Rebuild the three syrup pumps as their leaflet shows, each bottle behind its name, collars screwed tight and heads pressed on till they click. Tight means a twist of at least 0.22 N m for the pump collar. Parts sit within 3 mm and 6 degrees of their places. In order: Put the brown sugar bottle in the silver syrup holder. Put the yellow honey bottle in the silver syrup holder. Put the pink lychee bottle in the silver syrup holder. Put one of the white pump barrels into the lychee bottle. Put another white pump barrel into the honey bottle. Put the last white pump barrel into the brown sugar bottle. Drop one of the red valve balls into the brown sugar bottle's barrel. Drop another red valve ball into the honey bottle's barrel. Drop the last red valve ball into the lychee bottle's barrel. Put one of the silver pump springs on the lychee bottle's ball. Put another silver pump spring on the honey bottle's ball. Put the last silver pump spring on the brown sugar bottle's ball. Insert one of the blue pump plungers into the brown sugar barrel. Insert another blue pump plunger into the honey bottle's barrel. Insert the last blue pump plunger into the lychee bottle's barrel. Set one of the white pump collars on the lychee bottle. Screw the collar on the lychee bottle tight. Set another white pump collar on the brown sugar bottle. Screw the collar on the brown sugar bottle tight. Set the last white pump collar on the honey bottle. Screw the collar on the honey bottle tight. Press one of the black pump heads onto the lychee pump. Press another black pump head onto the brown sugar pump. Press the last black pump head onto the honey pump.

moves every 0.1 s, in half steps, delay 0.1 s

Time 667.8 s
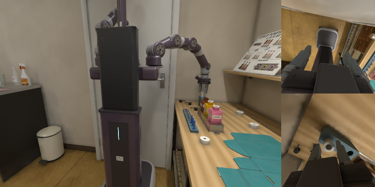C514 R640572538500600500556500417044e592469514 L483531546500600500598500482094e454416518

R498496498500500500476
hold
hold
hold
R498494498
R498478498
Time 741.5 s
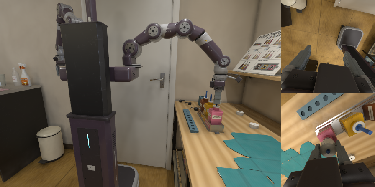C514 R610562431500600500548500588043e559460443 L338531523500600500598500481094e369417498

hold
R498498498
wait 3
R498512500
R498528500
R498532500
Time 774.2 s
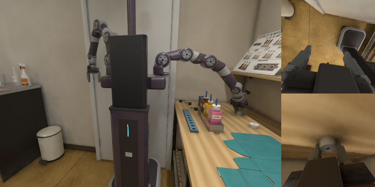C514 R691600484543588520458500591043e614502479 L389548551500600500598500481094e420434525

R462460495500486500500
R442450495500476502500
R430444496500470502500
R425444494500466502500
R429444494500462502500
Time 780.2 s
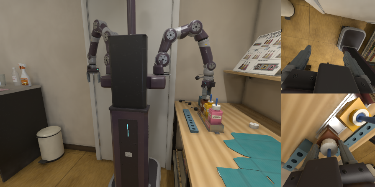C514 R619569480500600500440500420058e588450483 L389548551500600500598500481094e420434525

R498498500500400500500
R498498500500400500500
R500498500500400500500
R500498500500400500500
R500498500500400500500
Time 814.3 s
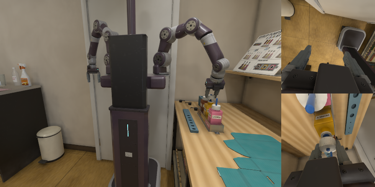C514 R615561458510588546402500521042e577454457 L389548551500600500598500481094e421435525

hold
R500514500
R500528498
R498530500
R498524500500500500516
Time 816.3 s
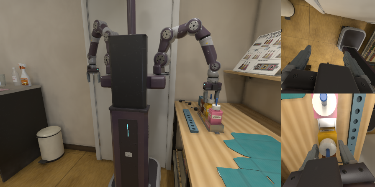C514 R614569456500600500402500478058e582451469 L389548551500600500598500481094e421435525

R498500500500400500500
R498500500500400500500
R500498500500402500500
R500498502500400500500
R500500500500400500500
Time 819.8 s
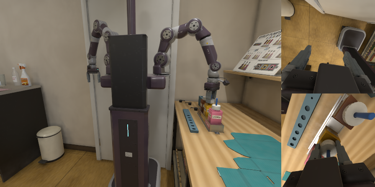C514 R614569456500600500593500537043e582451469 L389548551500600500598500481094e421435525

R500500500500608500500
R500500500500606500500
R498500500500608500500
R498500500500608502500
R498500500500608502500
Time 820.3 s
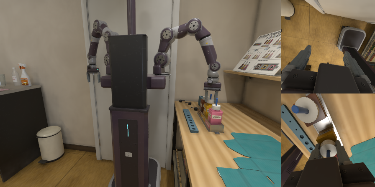C514 R614569456501600500579500439043e582451469 L389548551500600500598500481094e420435525

R496500501500608502500
R496500501500608502500
R496500501500608502500
R496500503500608502500
R496500503502608502500
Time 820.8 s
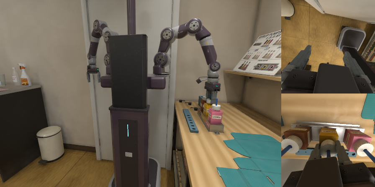C514 R614569455501600499486499401043e582451469 L389548551500600500598500481094e421435525

R496500503502606502500
R498500502502606502500
R498500502500608502500
R498502502500608500500
R498502502500608500500
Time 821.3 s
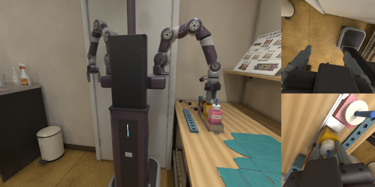C514 R614569455500600500407500462043e583451469 L389548551500600500598500481094e420435525

R498502502502608500500
R498502502502608500500
R498502502500608500500
R498502502500608502500
R498500502500606502500
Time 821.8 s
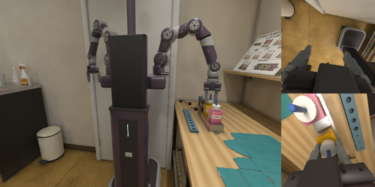C514 R614569455500600500421500562043e583451468 L389548551500600500598500481094e420435525

R498500502500606500500e495506503 Le500498500
R498500502500608502500
R498500502502608502500
R500500502502600500500
R500500502500562502500
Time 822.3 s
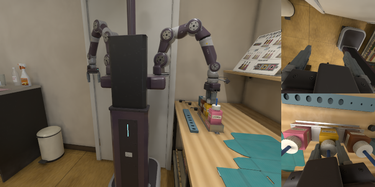C514 R614570455501600500511500599043e582452469 L389548551500600500598500481094e420435525

R500500502500520502500
hold
hold
R498500502500500500514
R498500502500500500512
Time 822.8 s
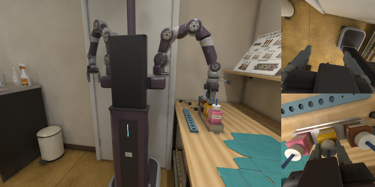C514 R614570456500600500520500598056e582452469 L389548551500600500598500481094e420435525

hold
hold
R500498500500496500500
R500498500500462500500
R500498500500420500500
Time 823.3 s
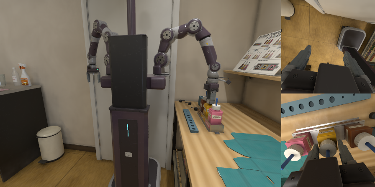C514 R614570456500600500508500600055e582452469 L389548551500600500598500481094e420435525

R500500500500396500500
R500500500500392500500
R500498500500392500500
R500498500500392500500
R500498500500394500500
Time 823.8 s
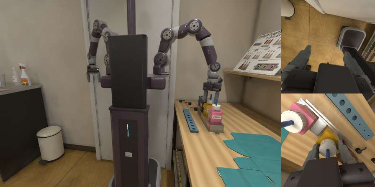C514 R614570455500600500419500558055e583452469 L389548551500600500598500481094e420435525

R500498500500392500500
R500498500500392500500
R500500502500394500500
R500500502500394500500
R498498502500392500500
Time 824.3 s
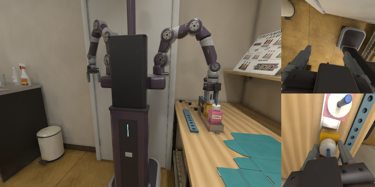C514 R614570456501600500413500450055e583451469 L389548551500600500598500481094e420435525

R498498500500392502500
R500500500500394502500
R500500500500428500500
hold
R498500502500496500500
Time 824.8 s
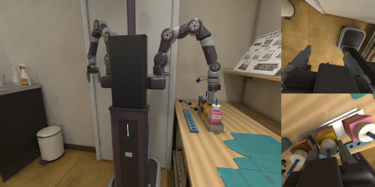C514 R614570455500600500460500408055e583451468 L389548551500600500598500481094e420435525

hold
hold
R500498500500454500500
R500498500500408500500
R500500500500394500500
R498500500500394500500
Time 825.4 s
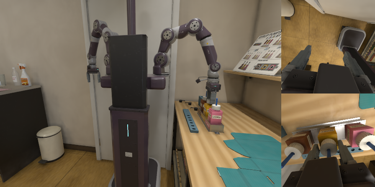C514 R614570456500600500504500400055e583451468 L389548551500600500598500481094e420435525

R498498500500390500500
R500498500500390500500
R500498500500392498500
R500498502500392498500
R500500502500392500500
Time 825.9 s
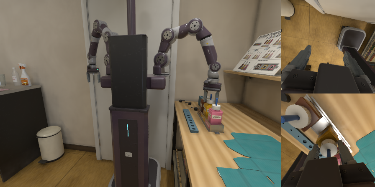C514 R614570455500600501589500454055e583451468 L389548551500600500598500481094e420435525

R500500500500394500500
R500498500500392500500
R500498500500392500500
R500500500500392498500
R498500502500398498500
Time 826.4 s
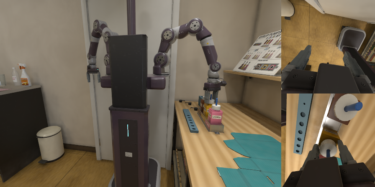C514 R614570455500600501585500553055e583451468 L389548551500600500598500481094e420435525

R498498502500438500500
hold
hold
R500500500500500500480
hold
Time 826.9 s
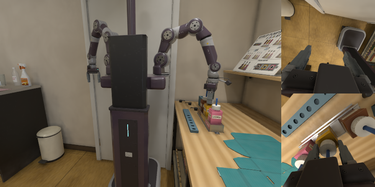C514 R614570456500600501559500581055e583451468 L389548551500600500598500481094e420435525

hold
hold
R500498500500508498500
R500498500500548498500
R500500500500588500500
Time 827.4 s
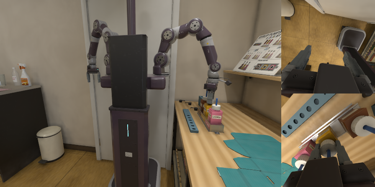C514 R614570456500600501565500576043e583451468 L389548551500600500598500481094e420435525

R500500500500604500500
R500500500498606500500
R498500500498608500500
R498500500500608502500
R498500500500608502500
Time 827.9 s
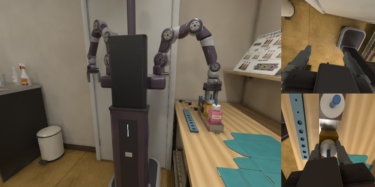C514 R614570455501600500599499485043e583451468 L389548551500600500598500481094e420435525

R496500503500608502500
R496500503500606502500
R496500501500608502500
R496500503500610502500
R498500502500608502500
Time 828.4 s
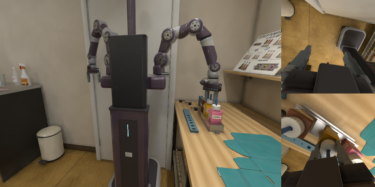C514 R614570455501600500538499407043e584451468 L389548551500600500598500481094e420435525

R498500502502608502500
R498498502502606500500
R496498503502608500500
R498498502502608502500
R499500504502608502500
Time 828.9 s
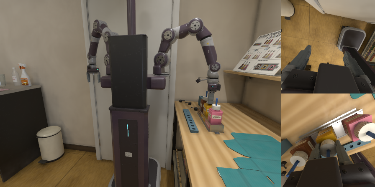C514 R614570455500600499439500421043e584451468 L389548551500600500598500481094e420435525

R499500504502608500500
R499500504502606500500
R499500504502608500500
R498500502500610500500
R498500502500608500500
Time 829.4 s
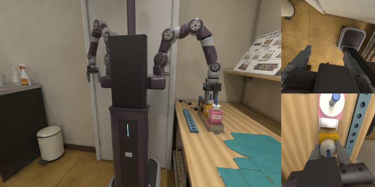C514 R614570456500600500401500513043e584451468 L389548551500600500598500481094e420435525

R498500502500608500500
R498500502500608500500
R498500502500606500500
R498500502502608502500
R500500502502608502500
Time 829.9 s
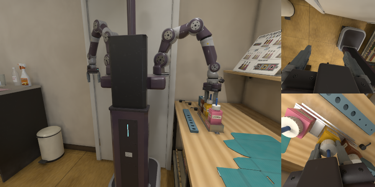C514 R614570456501600499462501592043e584451468 L389548551500600500598500481094e420435525

R498500502502600502500
R498500502500562502500
R498498502500520502500
hold
hold
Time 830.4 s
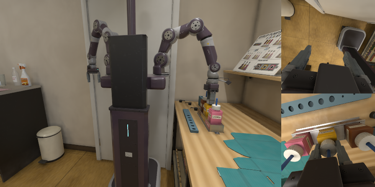C514 R614570456500600500520500598043e584451468 L389548551500600500598500481094e420435525

R500498502502500500514
R500498502502500500512
hold
hold
R500500500500474500500
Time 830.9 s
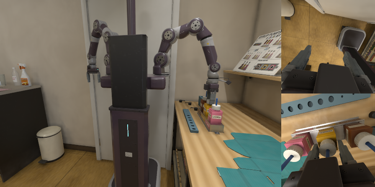C514 R614570456500600500520500598055e584451468 L389548551500600500598500481094e420435525

R500500500500430500500
R498498500500402500500
R498498500500392500500
R498498500500392500500
R500498500500394500500
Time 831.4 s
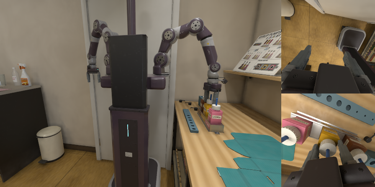C514 R614570456500600500445500584055e584451468 L389548551500600500598500481094e420435525

R500500502500394500500
R500500502500390500500
R498500500500392500500
R498498500500394500500
R498498500500392500500
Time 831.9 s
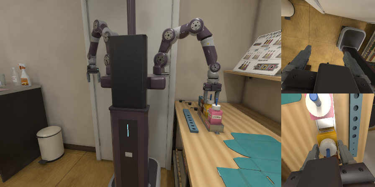C514 R614570456500600500400500495055e585451468 L389548551500600500598500481094e420435525

R500498500500392500500
R500500500500392500500
R500500502500394500500
R500498502500418500500
R498498500500460500500
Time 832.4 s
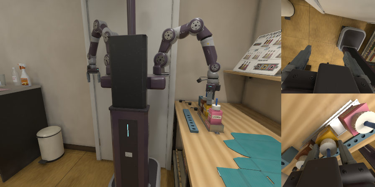C514 R614570456500600500451500413055e585451468 L389548551500600500598500481094e420435525

hold
hold
R500500502
R500500502500476500500
R500498500500432500500
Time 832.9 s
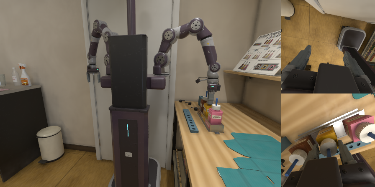C514 R614570456500600500468500405055e585451468 L389548551500600500598500481094e420435525

R500498500500402500500
R500498500500394500500
R500500500500394500500
R500500500500390500500
R500498500500392500500
